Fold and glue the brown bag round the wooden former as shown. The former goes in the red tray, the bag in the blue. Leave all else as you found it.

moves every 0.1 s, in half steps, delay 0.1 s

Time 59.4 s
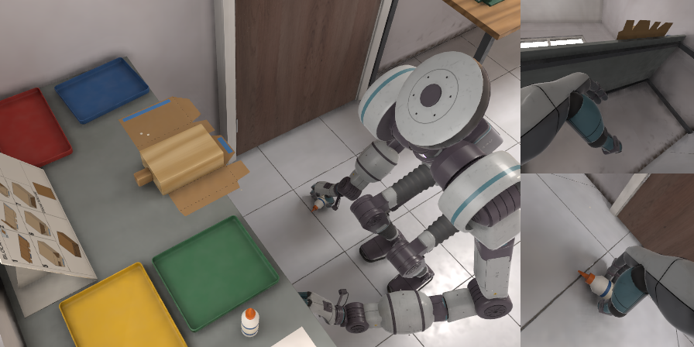C554 R603999579508599508427500568048t521524653i530592655m506592655e686861593 L547916417406534504534594498101t522503653i530382655m506381654e714891414

Rt500505499i500496499m500499499
Rt501513498i500491498m500500499
Rt501520496i500486497m500499498
Rt501518497i500489498m500496499
Ri500489498m500494498
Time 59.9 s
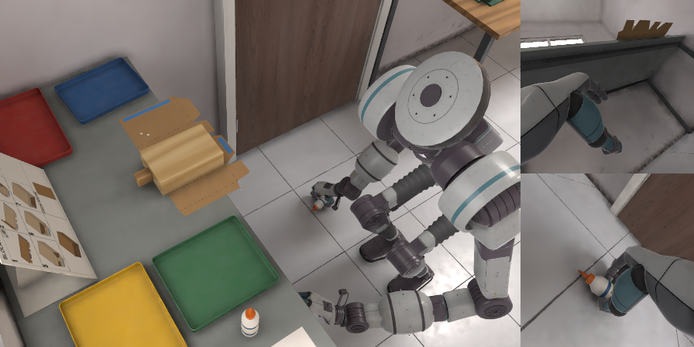C554 R603999579508599508427500568038t522530652i530588654m506588654e686861593 L547916417406534504534594498101t522503653i530382655m506381654e714891414

R500492500i499489498
R500482500i499488498
R500466500e510480516
R500448500i500489498e515468525
R499426502e521456530
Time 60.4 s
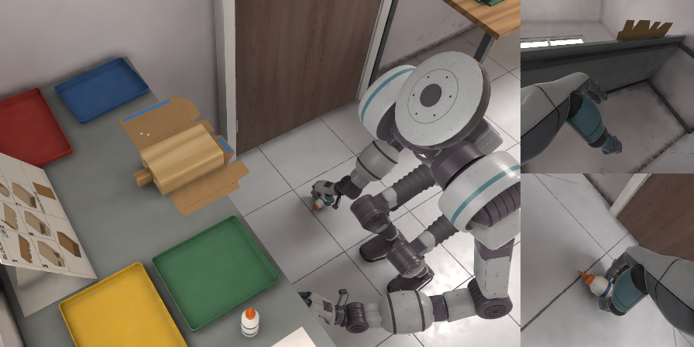C554 R603998579507599508427500568036t521530653i529587654m505587654e687859594 L547916417406534504534594498101t522503653i530382655m506381654e714891414

R499406502e525446535
R499398502e526440537
R499398502e524440534
R497424501e517454524
R500462500e508478511
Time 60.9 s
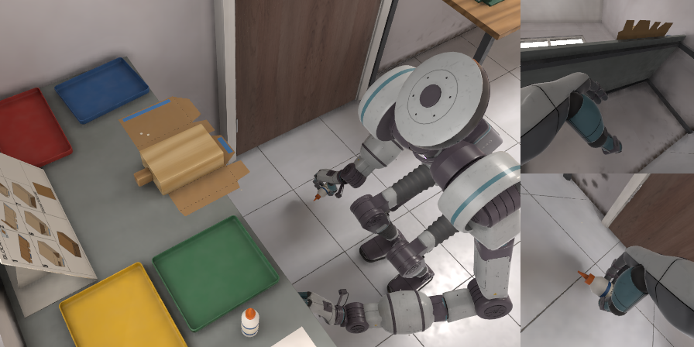C554 R603973579508599508427500568036t521530653i530587654m505587654e694843604 L547916417406534504534594498101t522503653i530382655m506381654e714891414

Re501496503
hold
hold
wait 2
R498500504
hold
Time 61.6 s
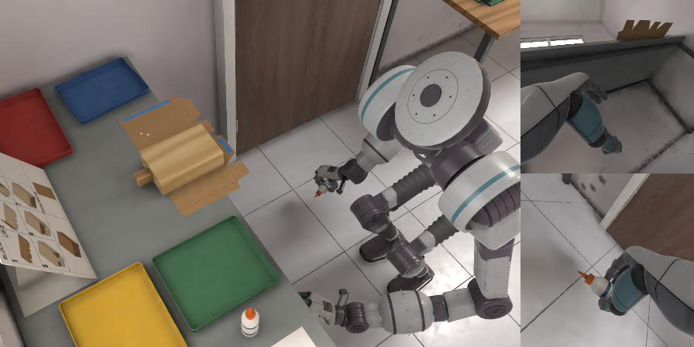C554 R603971579508599508427500568036t521530653i530587654m505587654e694842604 L547916417406534504534594498101t522503653i530382655m506381654e714891414

hold
hold
R500498500 L500498500
R498492499e500494500 L500490500e500492500
R498482499499502502500e502486501 L499482497e499484502
R498474499e503478504 L499472497e499474502
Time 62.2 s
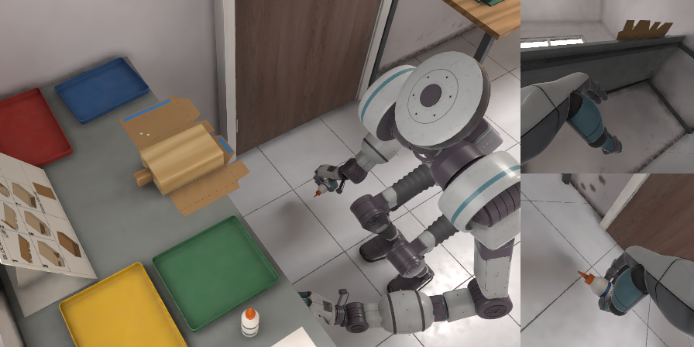C554 R603970579508599508427500568036t521530653i530587654m505587654e694841604 L547914417406534504534594498101t522503653i530382655m506381654e714889414

R500466500e503472504 L500466500e499466502
R498458499e505466504 L499456502499500502500e499458502
R498452499e507462504 L500450500e499454502
R498446499e508458506 L498444499e502452501
R500446500e506458505 L498446499e502452501
